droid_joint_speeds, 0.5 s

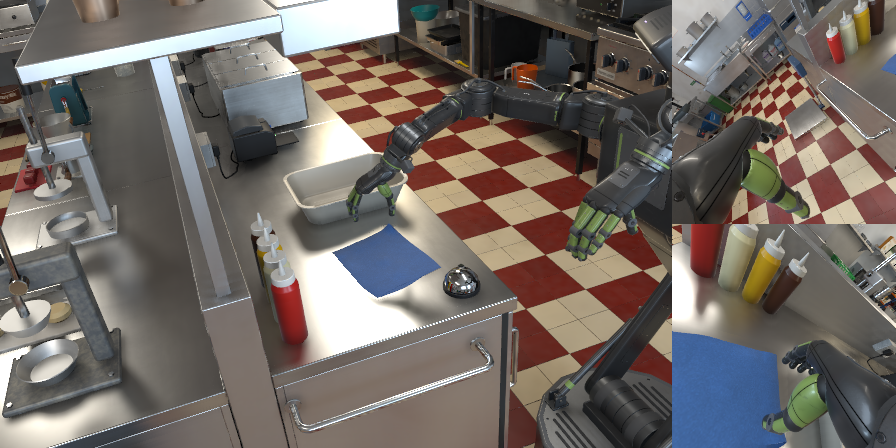R joints 97 52 -98 82 66 -63 53, 622 -342 1013, 1 0 -100, 97 -26 1, 80, tips 15 0 124, 21 94 126, 4 94 125, -12 95 122, -27 93 107. L joints 123 64 -81 114 91 -96 50, 423 270 1230, 0 0 -100, -100 0 0, 96, tips 15 12 123, 21 -106 124, 4 -106 125, -13 -107 122, -28 -104 102. Torso joints 433. Camera 1050 969 1836, -20 -83 -52, -94 31 -12

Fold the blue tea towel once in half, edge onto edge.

[0.10, -0.08, 0.04, 0.15, -0.06, -0.29, 0.32, 0.17, 0.000, 0.000, 0.000, 0.000, 0.000, 0.000, 0.000, 0.000, 0.000, 0.000, 0.000, 0.000, 0.000, 0.000, 0.000, 0.00, 0.00, 0.00, 0.00, 0.00, 0.00, 0.00, 0.00, 0.000, 0.000, 0.000, 0.000, 0.000, 0.000, 0.000, 0.000, 0.000, 0.000, 0.000, 0.000, 0.000, 0.000, 0.000, 0.000]
